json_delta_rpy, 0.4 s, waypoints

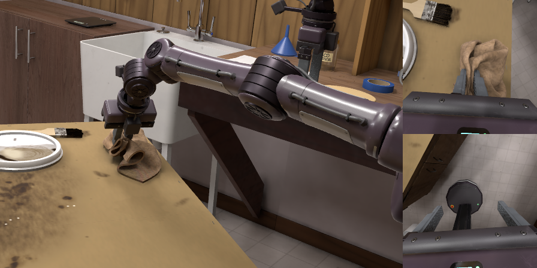R 359 -110 1165, 0 0 -100, 0 -100 0, 110. L 752 -44 958, 35 -35 -87, -71 -71 0, 13. Camera 105 1173 1492, 33 -88 -34, -92 -38 11

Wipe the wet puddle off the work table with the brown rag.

{"right": {"position": {"x": 0.2, "y": 0.1, "z": -0.1}}, "left": {"position": {"x": -1.4, "y": 2.2, "z": -0.9}, "rotation": {"roll": -0.2, "pitch": 0.1, "yaw": 0.0}, "grip": 0.06}}
